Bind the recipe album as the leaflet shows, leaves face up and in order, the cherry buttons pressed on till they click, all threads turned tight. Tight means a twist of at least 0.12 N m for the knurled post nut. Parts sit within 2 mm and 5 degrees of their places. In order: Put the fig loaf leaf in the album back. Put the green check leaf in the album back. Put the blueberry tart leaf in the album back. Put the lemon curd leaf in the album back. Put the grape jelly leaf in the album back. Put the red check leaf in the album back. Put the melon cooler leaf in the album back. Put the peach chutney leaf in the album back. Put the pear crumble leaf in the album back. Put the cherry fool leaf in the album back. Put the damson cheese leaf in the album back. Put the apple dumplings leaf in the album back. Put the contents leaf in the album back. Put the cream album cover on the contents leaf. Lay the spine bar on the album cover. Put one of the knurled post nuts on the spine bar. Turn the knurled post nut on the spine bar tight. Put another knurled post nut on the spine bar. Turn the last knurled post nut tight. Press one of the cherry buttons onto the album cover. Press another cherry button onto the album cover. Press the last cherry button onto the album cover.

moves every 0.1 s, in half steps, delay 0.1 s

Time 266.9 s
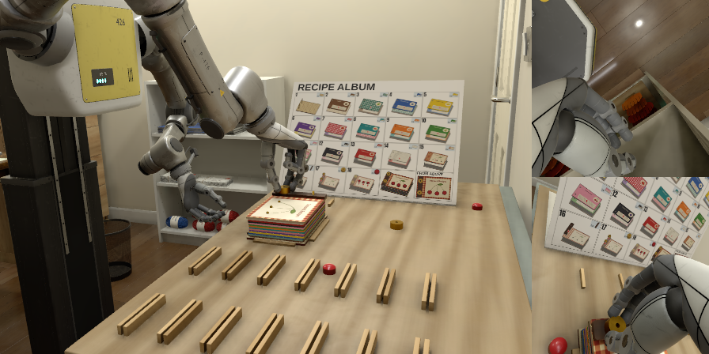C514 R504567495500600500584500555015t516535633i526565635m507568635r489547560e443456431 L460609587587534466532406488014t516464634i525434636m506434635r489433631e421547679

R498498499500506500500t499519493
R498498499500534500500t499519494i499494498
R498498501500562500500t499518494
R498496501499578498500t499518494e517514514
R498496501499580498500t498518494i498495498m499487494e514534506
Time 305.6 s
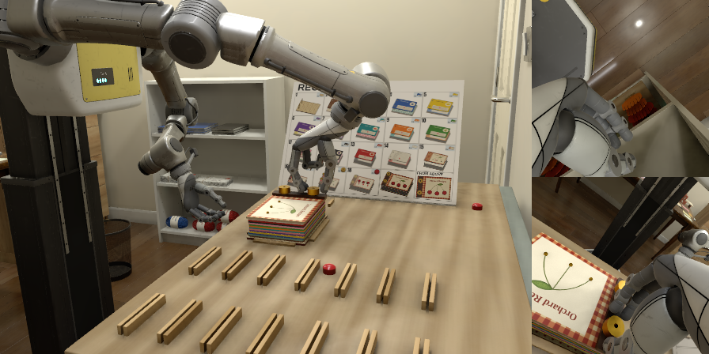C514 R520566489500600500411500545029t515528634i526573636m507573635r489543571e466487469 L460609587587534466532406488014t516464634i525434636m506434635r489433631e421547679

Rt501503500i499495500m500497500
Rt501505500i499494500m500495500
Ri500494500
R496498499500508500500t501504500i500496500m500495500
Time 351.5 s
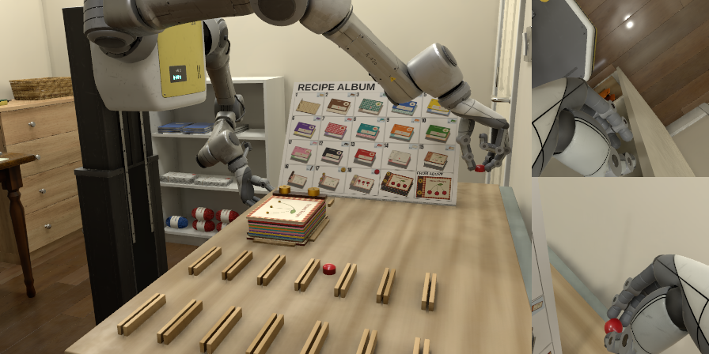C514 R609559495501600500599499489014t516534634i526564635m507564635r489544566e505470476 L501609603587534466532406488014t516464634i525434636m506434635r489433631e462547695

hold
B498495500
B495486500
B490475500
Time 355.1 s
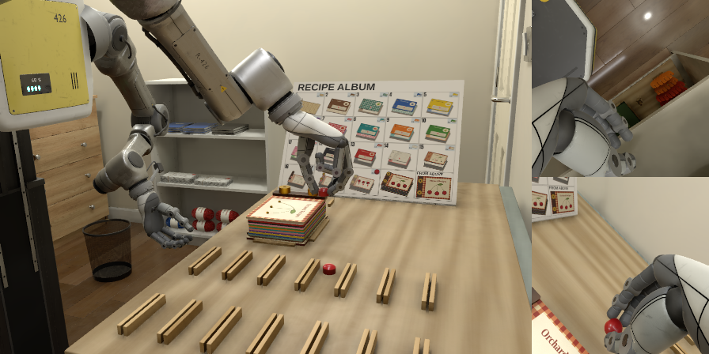C514 R520559462501600499599499489014t516534634i526564635m507564635r489544566e443462408 L443609539587534465532406488014t516464634i525434636m506434635r489433631e403547631

R418502584e514496533
R423500579e514500535
R449502552e509500524
hold
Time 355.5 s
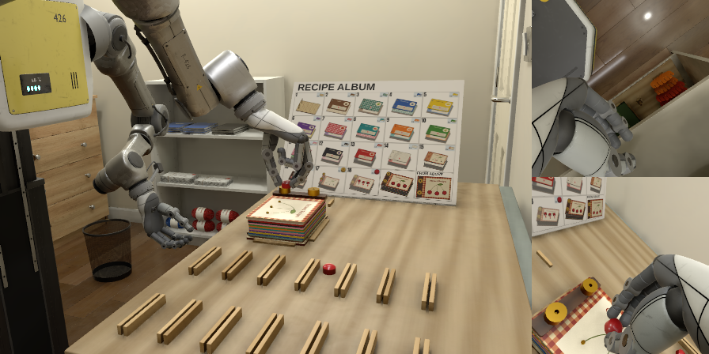C514 R504559479500600500599500488014t516534634i526564635m507564635r489544566e445461414 L443609539587534465532406488014t516464634i525434636m506434635r489433631e403547631

R496500499
hold
hold
hold
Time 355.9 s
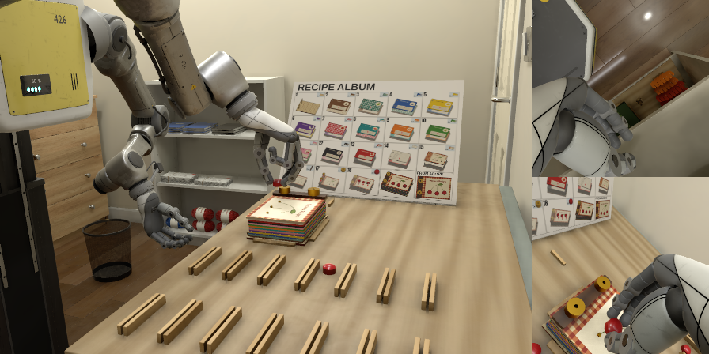C514 R501559482499600500599501489014t516534634i526564635m507564635r489544566e445461415 L443609539587534465532406488014t516464634i525434636m506434635r489433631e403547631

R498512501
R500524500
R500532500
R498528501
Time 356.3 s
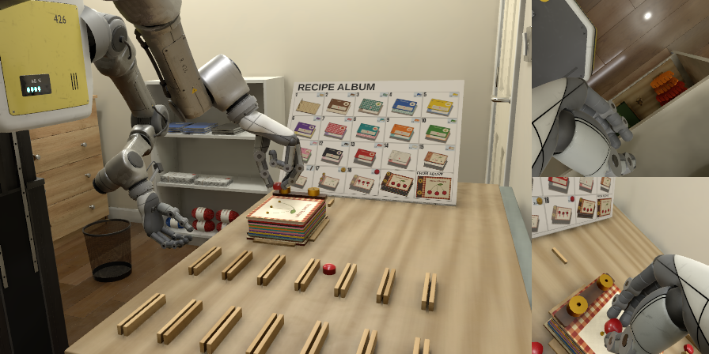C514 R502562482499600500599501489014t516534634i526564635m507564635r489544566e446464415 L442609539587534465532406488014t516464634i525434636m506434635r489433631e403547631

R498520499
R498512499
R498506501502498499500
R496504501
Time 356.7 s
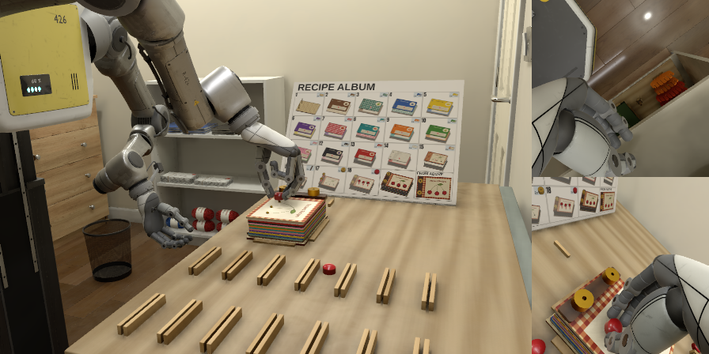C514 R502567482499600500599501489014t516534634i526564635m507564635r489544566e447468415 L443609539587534465532406488014t516464634i525434636m506434635r489433631e403547631

R498502499
R498502499
R498504499
R496504499
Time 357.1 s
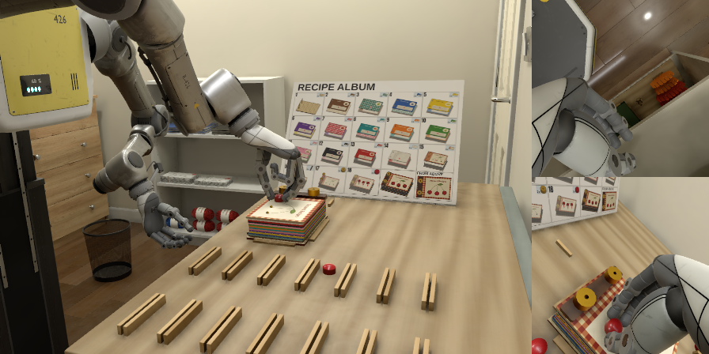C514 R502568482499600500599501489014t516534634i526564635m507564635r489544566e447469415 L443609539587534465532406488014t516464634i525434636m506434635r489433631e403547631

R498504499
R498504499e502496508
Re502496508
hold
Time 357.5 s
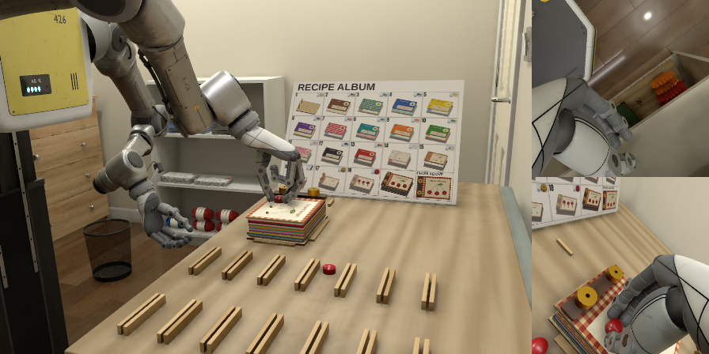C514 R502568482499600501599501489014t516534634i526563635m507564635r489544566e447469415 L443609539587534465532406488014t516464634i525434636m506434635r489433631e403548631

hold
R498498499
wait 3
R498502499t501504500i500498500m500498500
R496502499t500501500i500499500m500499500
R496502499t500499500i500501500m500501500
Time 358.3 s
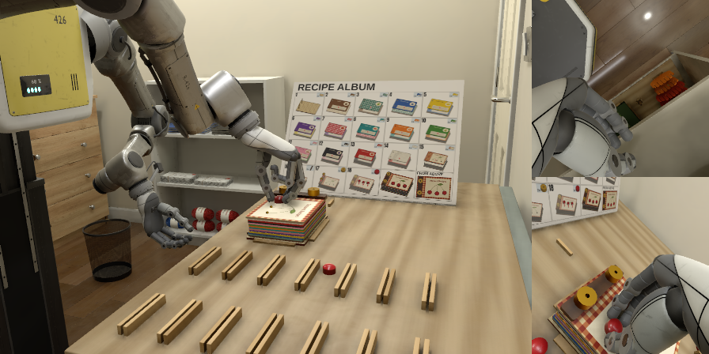C514 R502568482499600500599501489014t516533635i526563636m507564635r489544566e447469416 L443609539587534465532406488014t516464634i525434636m506434635r489433631e403548631

R496500499
R498494499t500499500i500502500m500502500
R498482499t500499500i500502500
R498460499t499496500i500504500m500504500
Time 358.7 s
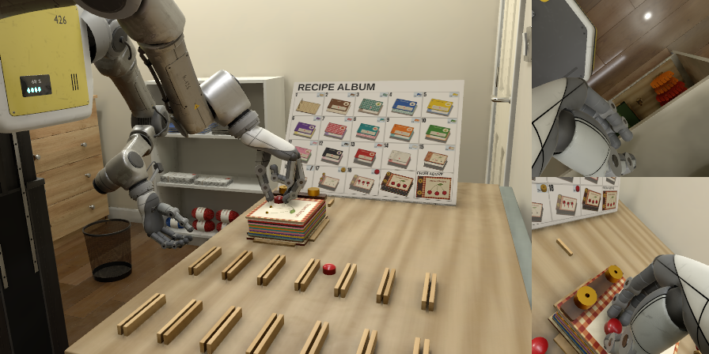C514 R502568482499600500599501489017t515532634i526565636m507566636r489544566e447469416 L443609539587534465532406488014t516464634i525434636m506434635r489433631e403548631

R498444499t499494500i500508500m500508500r500500502e494456502
R498456499t499496500r500499504
Rt500499500r500499504
hold
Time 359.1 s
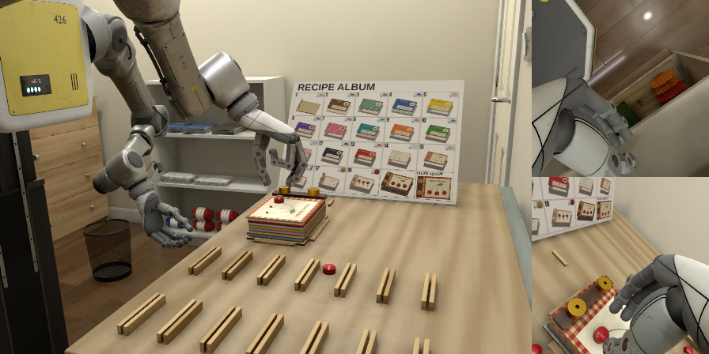C514 R502560482499600501599501489030t515527634i526573635m507573636r489544569e445462415 L442609539587534465532406488014t516464634i525434636m506434635r489433631e403548631

Rr500500501
Rr500500501
hold
R504498478500486500500t500499500i499501500m500501500
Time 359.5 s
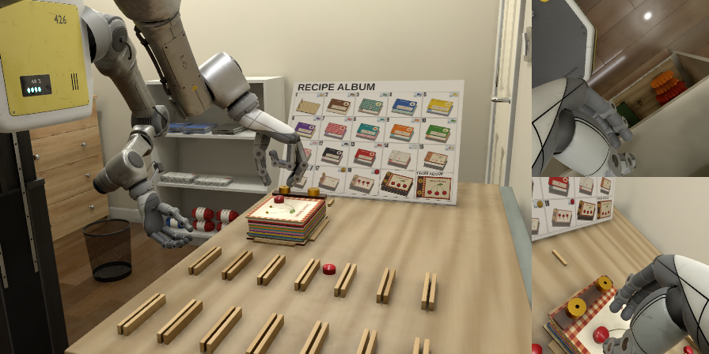C514 R502560482499600500599501489030t515527634i526573635m507574636r489543571e445461415 L443609539587534465532406488014t516464634i525434636m506434635r489433631e403548631

R516498441500460500500
R527498405499438498500e455488411
R527498392501430498500
R530498394502428499500
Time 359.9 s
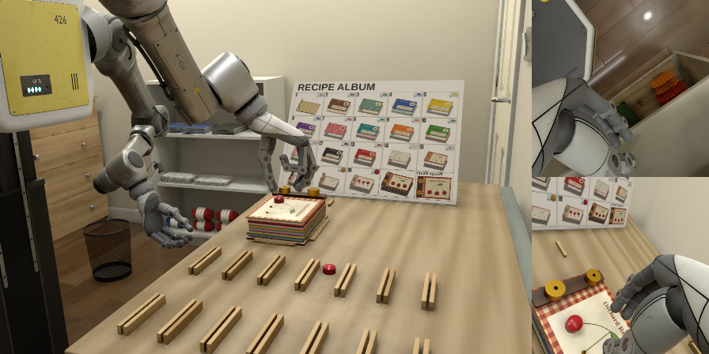C514 R506560470499600499598501520032t515527634i525574636m507575636r489543571e441460405 L443609539587534465532406488014t516464634i525434636m506434635r489433631e403548631

R528498396502430499500
R531498397502430499500
R530498396502430499500
R533504397502432499500e522508531
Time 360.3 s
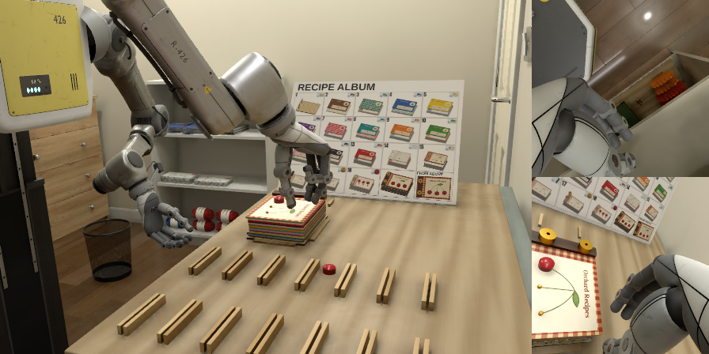C514 R511561452499600499581501559032t515527634i525574636m507575636r489543571e435455398 L443609539587534465532406488014t516464634i525434636m506434635r489433631e403548631

R530518402502438499500e518562505
R523544406500448500500e515606487
R519564415500460500500e510634485
R511558438500474500500e507618494 Le502504499
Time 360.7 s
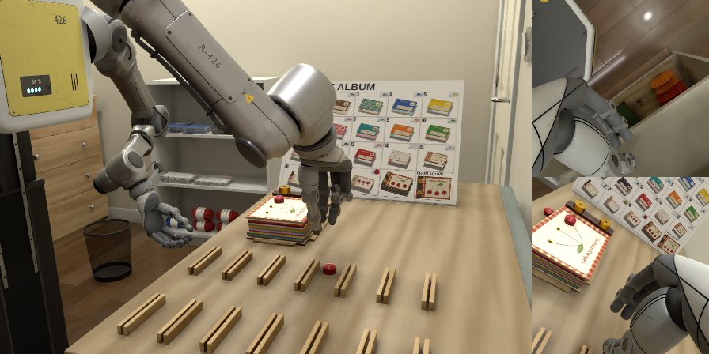C514 R518566430500600500544500590032t515527634i525574636m507575636r489543571e438464400 L443609539587534465532406488014t516464634i525434636m506434635r489433631e403548631

R502532470e504568501 Le502500499
hold
R496496501500500500500
hold
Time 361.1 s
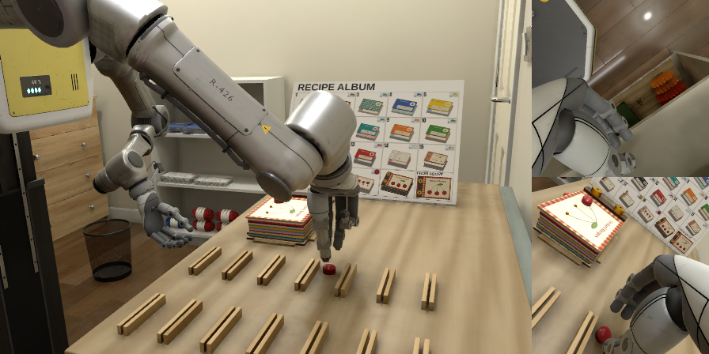C514 R519572424500600501537499593032t515527634i525574636m507575636r489543571e439478398 L443609539587534465532406488014t516464634i525434636m506434635r489433631e403548631

hold
hold
R498498501
hold
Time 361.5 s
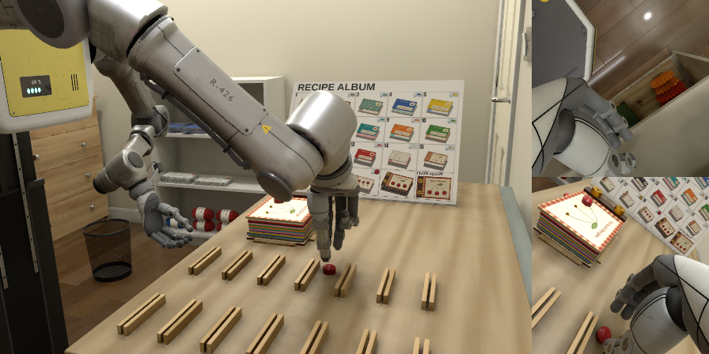C514 R519573424500600501537499593032t515527634i525574636m507575636r489543571e439478398 L443609539587534465532406488014t516464634i525434636m506434635r489433631e403548631

R499496502
hold
hold
hold
R499516502t500502500i500499500m500499500 Le501490496
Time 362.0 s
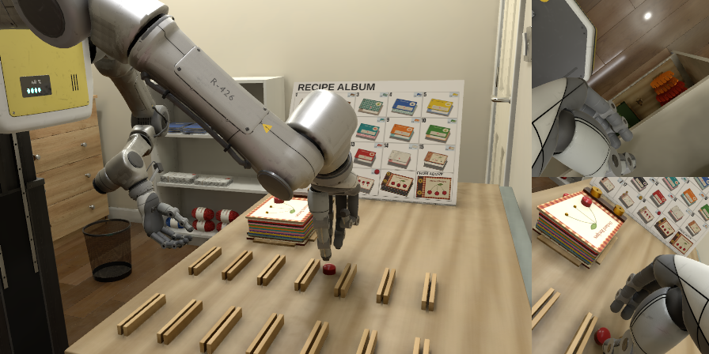C514 R520572425500600501537499593032t515527634i525574636m507575636r489543571e439478399 L443609539587534465532406488014t516464634i525434636m506434635r489433631e403548631

R501534502499500498500e502546506
R499536502t500501500e501552502
R498528499e498542501
R498514499e501528502
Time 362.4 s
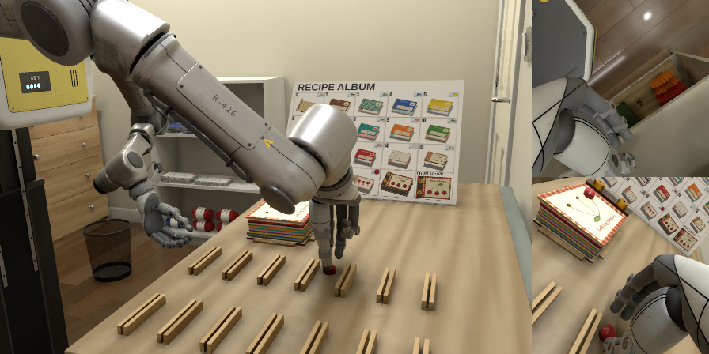C514 R520578425500600500537500593029t515528634i525574635m507574636r489543571e439485399 L443609539587534465532406488014t516464634i525434636m506434635r489433631e403546631

R496508501e498522501
R496504501e498522499
hold
hold
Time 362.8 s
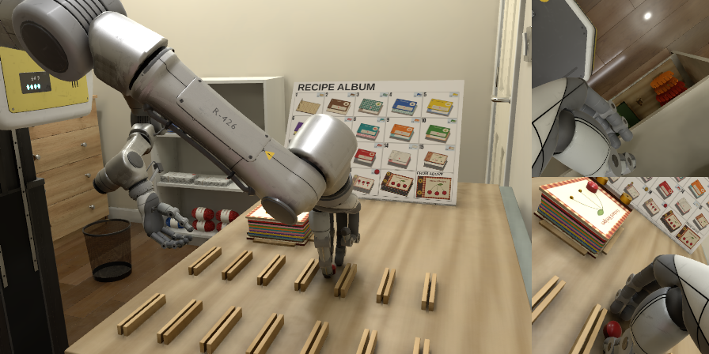C514 R520580425501600500537499593030t515528634i525573635m507574636r489543571e438488399 L443609539587534465532406488014t516464634i525434636m506434635r489433631e403546631

R498500499
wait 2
R498500499498500501500t501504500i500496500m500496500
Rt501505500i500495500m500494500
R498500501498500501500t501505500i500495500m500494500e499514502
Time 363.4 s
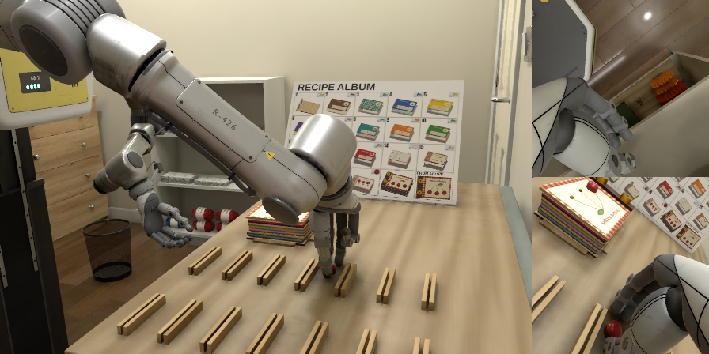C514 R520580425500600500537500593028t515529634i525573636m507573636r489543571e438489399 L443609539587534465532406488014t516464634i525434636m506434635r489433631e403546631

Rt501505500i500493500m500494500e496516499
Rt501504500i500493500m500494500
R495502497t501504500i500492499m500494500
Rt500499500i500491499m500499499e500518500
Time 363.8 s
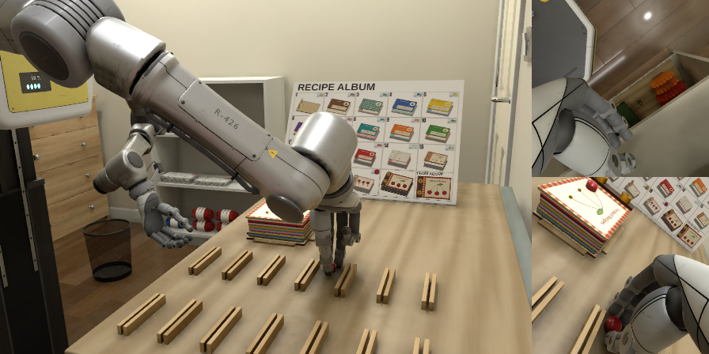C514 R520580425500600499537501593016t516535634i526569637m507565636r489543571e438490398 L443609539587534465532406488014t516464634i525434636m506434635r489433631e403546631

Rt500503499i500496499m500498499
Rt501506498m500497498r500500498
Rt501507498i499497498r500500497
Rr500500497
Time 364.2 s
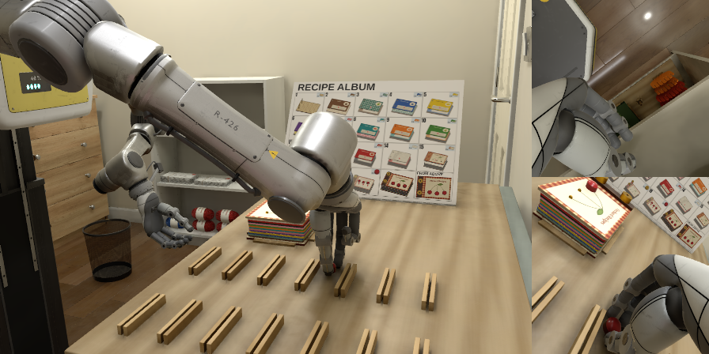C514 R520580425500600499537501593015t516534635i526566637m507564636r489543571e438491398 L443609539587534465532406488014t516464634i525434636m506434635r489433631e403546631

Ri499495499r500500497
hold
R495498497
R496490499500502500500r500501499
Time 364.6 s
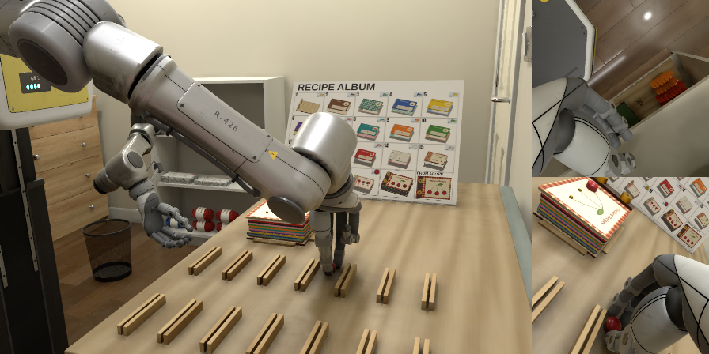C514 R520580425500600499537501593014t516535634i526566636m507564635r489543567e438491398 L443609539587534465532406488014t516464634i525434636m506434635r489433631e403546631

R492460509500506500500
R488428522500512500500
R479414542500526500500
R470420561500540500500
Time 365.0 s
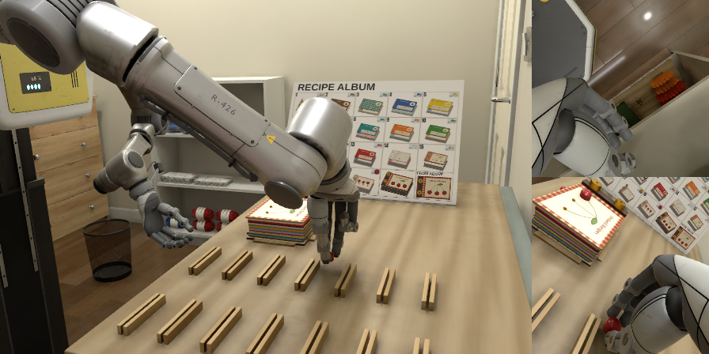C514 R519573427500600499541501591014t516535634i526565636m507563635r489544566e436483394 L443609539587534465532406488014t516464634i525434636m506434635r489433631e403546631

R461440580502556499500
R456464592502566499500
R453484597502574499500
R454492599500576500500
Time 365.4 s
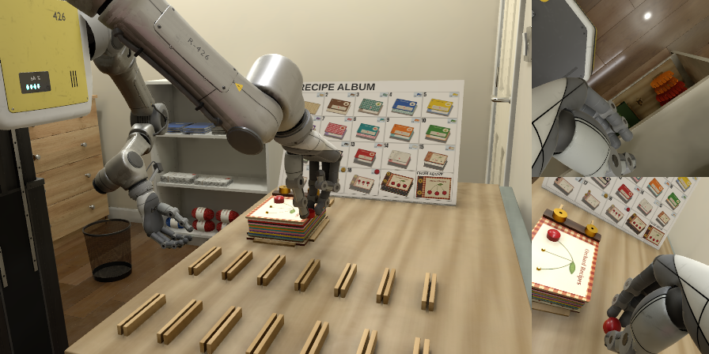C514 R512561442500600499571501570013t516535634i526565636m507563635r489544566e433461392 L442609539587534465532406488014t516464634i525434636m506434635r489433631e403546631

R454496599500578500500
R456496598499578502500e543436627
R455498596499578502500e539462622
R455500588497572503500e534490605
